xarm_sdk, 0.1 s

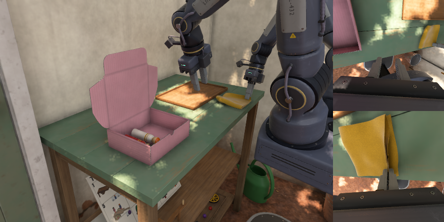R 379 -166 22, -3 34 -94, 10 -93 -34, 2. L 359 219 177, 2 -37 -93, 5 -93 37, 33. Base. Camera -128 836 427, 66 -63 -41, -69 -73 0
right.set_servo_cartesian([379.5, -165.6, 22.0, -160.0, -0.2, 6.1])
right.set_gripper_position(16)
left.set_servo_cartesian([359.3, 219.2, 177.1, 158.2, 0.0, 2.8])
left.set_gripper_position(256)
base.move(0.0, 0.0, 0.0)

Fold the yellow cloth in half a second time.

right.set_servo_cartesian([379.7, -165.9, 22.4, -160.0, -0.2, 6.1])
right.set_gripper_position(132)
left.set_servo_cartesian([359.4, 219.3, 177.0, 158.1, 0.0, 2.8])
